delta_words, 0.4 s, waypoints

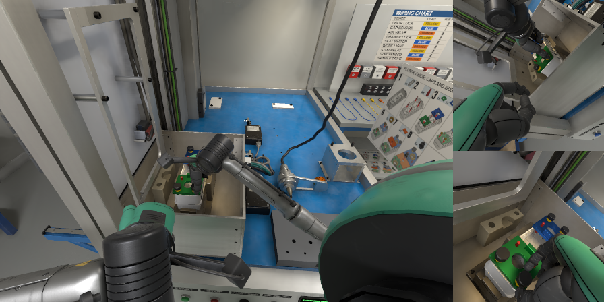R -86 456 438, -12 99 -3, -30 -1 96, 15, tips 15 26 125, 16 68 125, 6 43 71, -10 41 65, -22 39 58. L -128 365 199, -35 93 7, 4 9 -100, 0, tips 33 -78 95, 29 -110 121, 5 -40 64, -10 -37 59, -22 -38 54. Base. Head -36 36. Camera 1437, 1 60 80, 100 -2 0

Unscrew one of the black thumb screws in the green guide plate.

R right 1 down 2 near 1 tipnear 1 cw 24 tipleft 8 close 1t500500500i500499501m500500502r500500501l500500500 L right 0 tipaway 0t500500500i501501500m500500500r500500501l500500500 B500500500
